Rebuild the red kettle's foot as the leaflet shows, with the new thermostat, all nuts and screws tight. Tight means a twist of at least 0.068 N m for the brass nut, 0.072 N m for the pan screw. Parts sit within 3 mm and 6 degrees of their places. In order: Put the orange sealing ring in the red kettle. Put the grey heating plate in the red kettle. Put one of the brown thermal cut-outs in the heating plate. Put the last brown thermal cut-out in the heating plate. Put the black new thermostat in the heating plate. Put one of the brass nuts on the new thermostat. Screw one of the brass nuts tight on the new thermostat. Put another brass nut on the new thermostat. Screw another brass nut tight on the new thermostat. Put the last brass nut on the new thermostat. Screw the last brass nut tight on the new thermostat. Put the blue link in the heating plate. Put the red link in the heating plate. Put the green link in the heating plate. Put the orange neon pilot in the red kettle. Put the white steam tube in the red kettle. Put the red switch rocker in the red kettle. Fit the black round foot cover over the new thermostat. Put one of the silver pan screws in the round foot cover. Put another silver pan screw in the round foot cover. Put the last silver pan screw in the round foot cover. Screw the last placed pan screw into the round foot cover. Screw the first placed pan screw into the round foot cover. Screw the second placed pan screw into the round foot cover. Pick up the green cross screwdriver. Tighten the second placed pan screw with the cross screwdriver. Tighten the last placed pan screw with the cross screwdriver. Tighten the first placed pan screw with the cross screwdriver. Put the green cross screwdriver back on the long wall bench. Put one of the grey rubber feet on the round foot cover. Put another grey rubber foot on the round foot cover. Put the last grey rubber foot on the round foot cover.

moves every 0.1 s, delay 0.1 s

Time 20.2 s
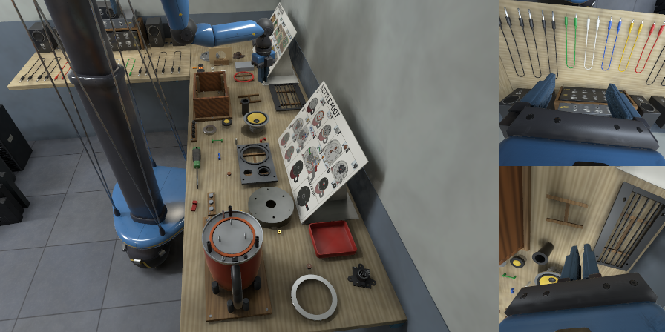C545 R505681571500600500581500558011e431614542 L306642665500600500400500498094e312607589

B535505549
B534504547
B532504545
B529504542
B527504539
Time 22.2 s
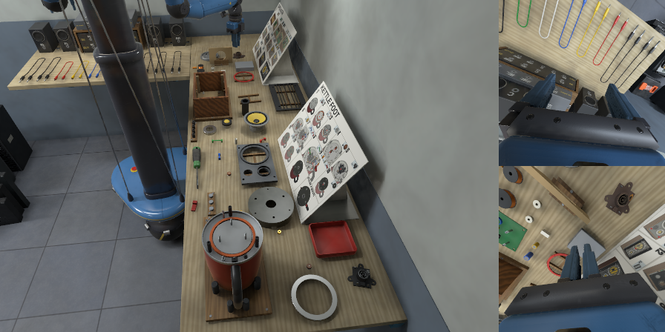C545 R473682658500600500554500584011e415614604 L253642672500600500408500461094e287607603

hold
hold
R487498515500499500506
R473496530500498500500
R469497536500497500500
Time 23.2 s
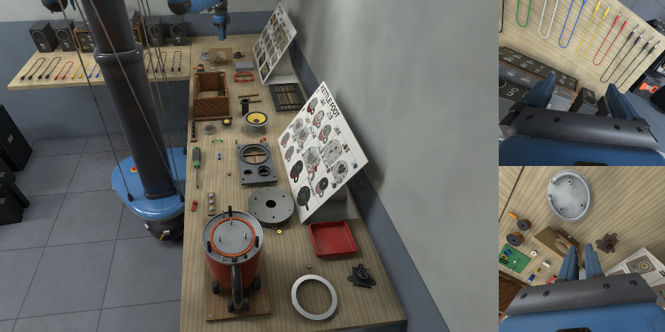C545 R452683682500600499549500587017e415613611 L253642672500600500408500461094e287607603

R475526528
R476529527500498501500
R481530522
R486528516501499500500
R493517508
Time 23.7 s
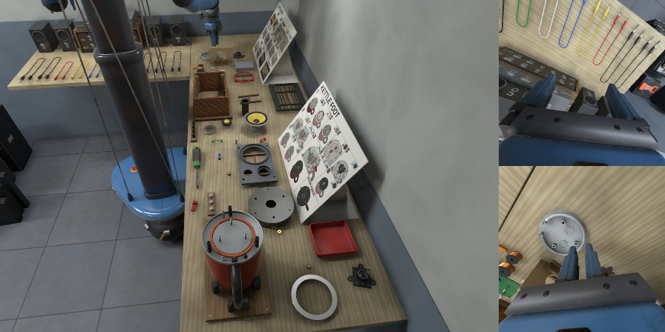C545 R440698696500600499545501589017e417610625 L253642672500600500408500461094e287607603

hold
R500499499
hold
hold
hold
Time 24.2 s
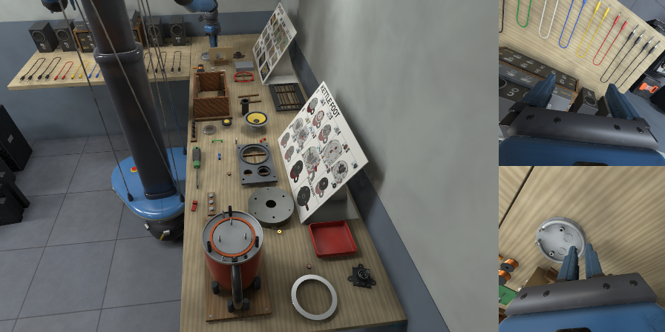C545 R439701697500600500545500589017e417609628 L253642672500600500408500461094e287607603

R498506503500499500500
R496511505
R497515504
R499517501
R500514500
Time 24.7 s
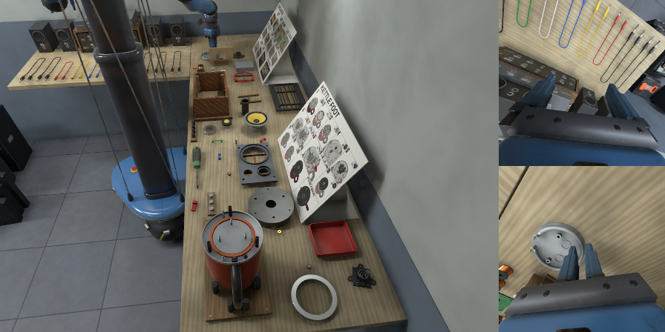C545 R438706699500600500544500590017e418607632 L253642672500600500408500461094e287607603

R500510500
hold
R500501500
hold
R500500500500500500483
hold
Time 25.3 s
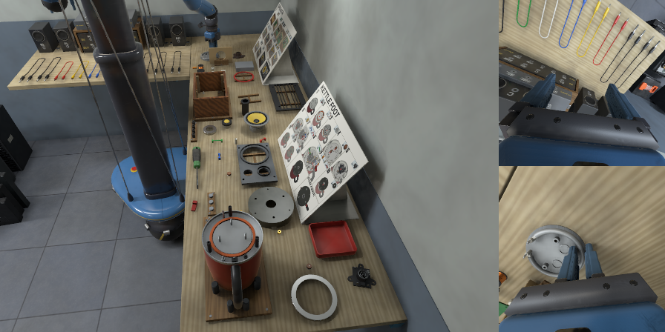C545 R438710699500600500544500590017e419605636 L253642672500600500408500461094e287607603

hold
hold
hold
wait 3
R501484499500499500500
R502467498500498500500
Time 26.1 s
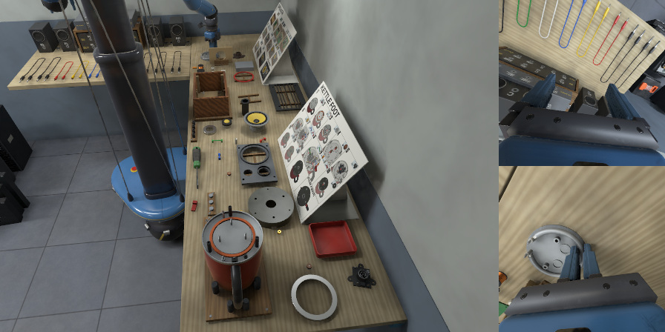C545 R438710699500600500544500590012e419605637 L253642672500600500408500461094e287607603

R504456495500497500500
R505451493500495500500
R507450492500493500500
R508452491499492500500
R515465483499485500500
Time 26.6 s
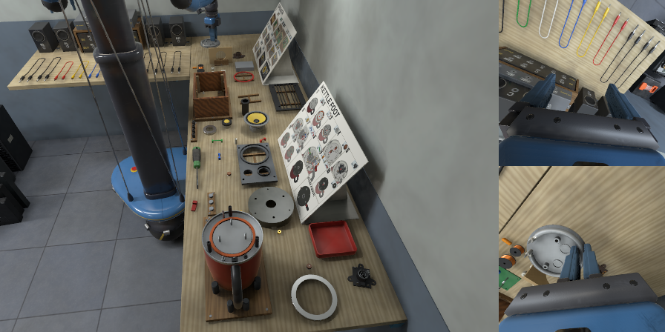C545 R440687696500600501537499593012e415611621 L253642672500600500408500461094e287607603

R526483472499475500500
R532494464499469500500
R534497461500467500500
R534498461500467500500
R534499461499467499500
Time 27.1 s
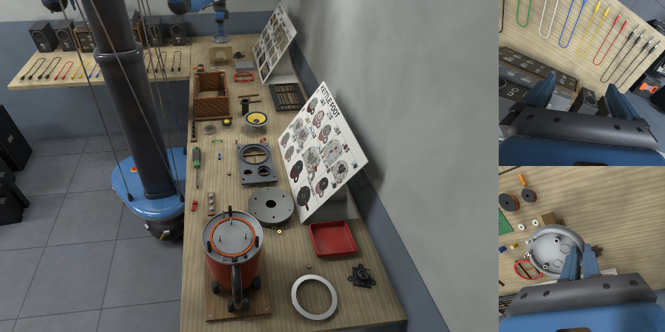C545 R454677681500600501490499600012e415613610 L253642672500600500408500461094e287607603

R534499461499466499500
R534499462499467499500
R524500473499477499500
R510500489
R502499498499498500500
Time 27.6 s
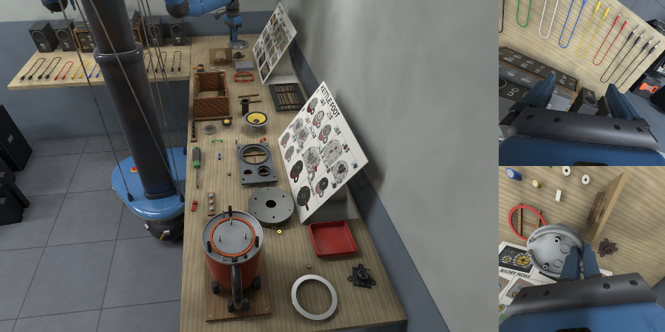C545 R470677661500600501437499578012e414614604 L253642672500600500408500461094e287607603

hold
hold
hold
B498500497
B493500490
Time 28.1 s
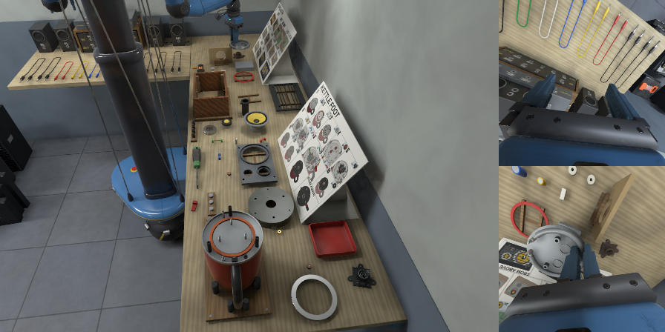C545 R471677661500600500436500577012e415614604 L253642672500600500408500461094e287607603

B486499481
B479499472
R502499497501500500500 B473499463
B467499455
B461499447
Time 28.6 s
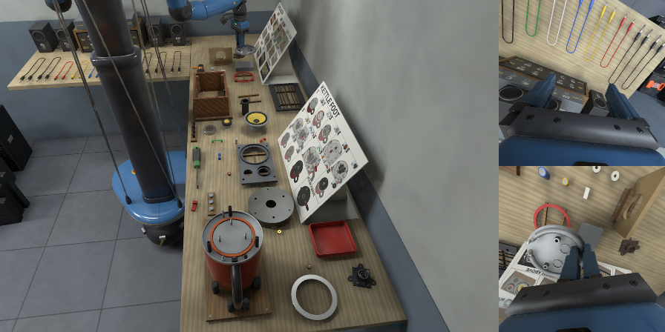C545 R481677643500600500443500582012e420614591 L265642673500600500405500469094e293607601

B457499441
B453499435
B449500430
B446500426
B445500423
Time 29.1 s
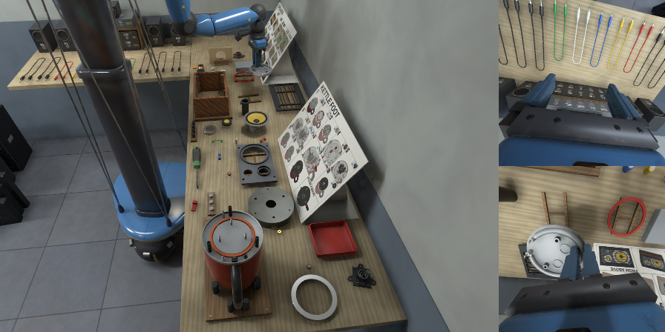C545 R501677588500600500464500593012e430614551 L298642667500600500400500492094e308607591

B444500421
B442501420
B442500421
B444500422
B446500424
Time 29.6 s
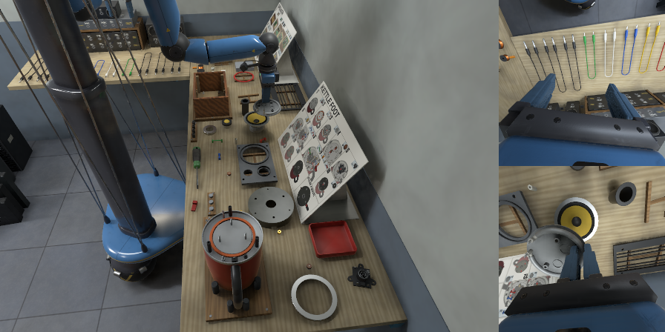C545 R507677513500600501493499600012e428614500 L337642649500600500403500522094e324607574

B448500428
B451500433
B455500438
B460499444
R500499502499500500500 B465499451
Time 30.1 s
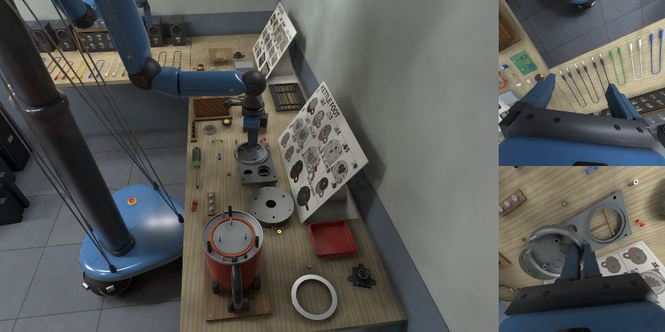C545 R492677447500600501520499598012e413614456 L366641624500600500412500548094e333607556

B471499459
B477499467
B483499476
B489499485
R500499501
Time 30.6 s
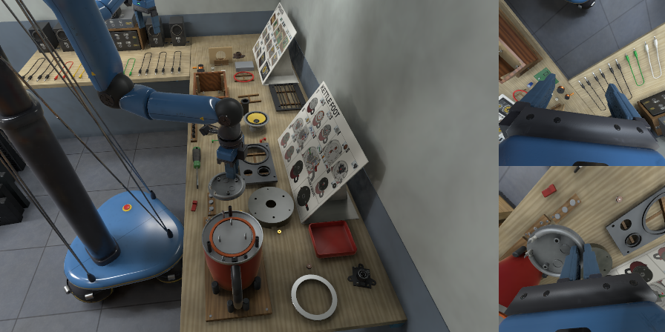C545 R477677414500600500535500594012e400614435 L378641608500600500420500560094e336607545

hold
hold
hold
hold
hold
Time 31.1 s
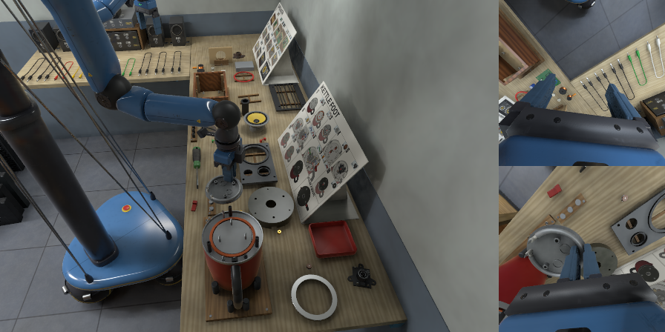C545 R476677412500600500535500593012e399614434 L379642608500600500421500561094e336607545

R500476493500497500500
R502454489500493500500
R503446487500492500500
R502448485499490500500
R501459476499484501500
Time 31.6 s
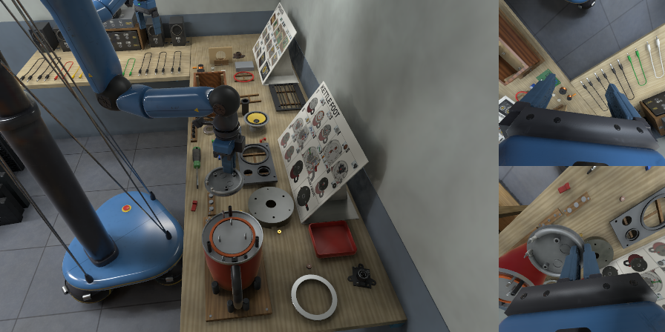C545 R477661408501600500528500596012e401614432 L379642607500600500421500561094e336607545

R499471465500478501500
R497485454500471501500
R495495447500466500500
R494499445499464500500
R494500446499464500500
